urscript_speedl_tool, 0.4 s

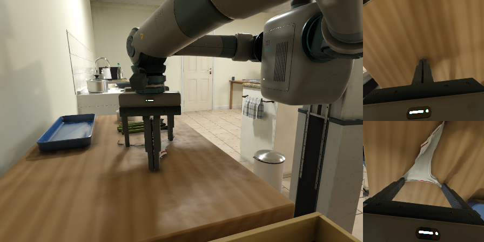R -106 221 650, 0 100 0, -94 0 -35, 127. L -68 217 466, 0 100 0, -100 0 -6, 2. Base. Camera 235, 0 24 97, 100 2 0

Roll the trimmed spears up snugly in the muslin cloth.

speedl(in_tool([0.000, 0.002, -0.002, 0.00, 0.00, 0.00]), a=5) # right
rq_move(1) # right
speedl(in_tool([0.020, -0.008, -0.002, 0.00, -0.01, -0.07]), a=5) # left
rq_move(249) # left
set_base([0.000, 0.000, 0.000])
